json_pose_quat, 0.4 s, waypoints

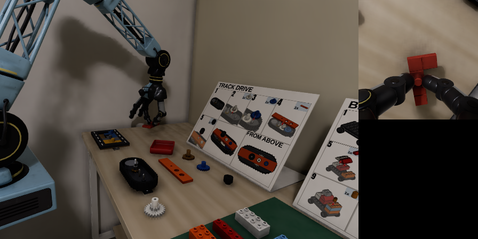R 647 110 68, -2 7 -100, -20 98 7, 9, tips 0 -17 176, 30 105 171, 0 15 179, -30 106 171. Camera 45 -665 316, 69 68 -24, 71 -70 6
{"arm": {"position": [0.647, 0.110, 0.068], "rotation": [0.008, 0.102, -0.994, -0.036], "gripper": 0.009, "thumb": [0.000, -0.017, 0.176], "index": [0.030, 0.105, 0.171], "middle": [0.000, 0.015, 0.179], "ring": [-0.030, 0.106, 0.171]}}

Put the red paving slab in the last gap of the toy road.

{"arm": {"position": [0.599, 0.105, 0.077], "rotation": [0.003, -0.131, -0.991, -0.036], "gripper": 0.000, "thumb": [0.000, -0.013, 0.175], "middle": [0.000, 0.007, 0.176]}}
